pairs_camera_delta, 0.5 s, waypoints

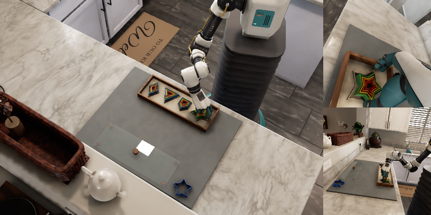R 206 12 1849, -2 53 85, 63 66 -40, 74, tips 15 3 125, 23 91 125, 6 91 125, -10 40 61, -22 40 55. Base. Camera 1642, 1 -53 -85

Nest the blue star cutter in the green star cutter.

position x=+0 y=-10 z=-16 rotation rx=+0.2 ry=+0.5 rz=-0.3 grip=-1 thumb thumb_x=+0 thumb_y=+0 thumb_z=+0 index index_x=+0 index_y=+0 index_z=+0 middle middle_x=+0 middle_y=+0 middle_z=+0 ring ring_x=+0 ring_y=+0 ring_z=+5 little little_x=+1 little_y=-1 little_z=+4 | base forward=+0 left=+0 turn_left=+0.0
